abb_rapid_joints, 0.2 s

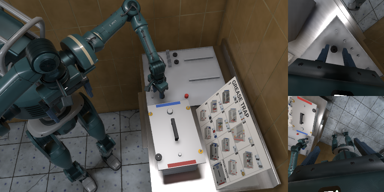R joints 133 3 -79 67 -52 115 -103, 351 29 562, 0 0 -100, 0 -100 0, 110. L joints 58 102 -92 119 79 -58 -75, 255 467 72, 0 0 -100, -100 10 0, 43. Torso joints 493. Base. Camera 794 -47 1144, -45 34 -83, 69 72 -7
T_ROB_R: MoveAbsJ [132.7,3.4,-79.1,67.4,-52.1,115.0,-103.0], vmax, fine, tool0;
T_ROB_R: g_MoveTo 110.0;
T_ROB_L: MoveAbsJ [58.1,102.2,-91.9,119.3,78.6,-58.0,-75.2], vmax, fine, tool0;
T_ROB_L: g_MoveTo 42.9;
Set_torso [493.1];
Set_base [0.0,0.0,0.0];

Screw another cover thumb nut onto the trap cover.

T_ROB_L: MoveAbsJ [57.4,101.4,-92.5,118.8,77.6,-56.8,-74.5], vmax, fine, tool0;
Set_base [0.1,0.1,0.0];
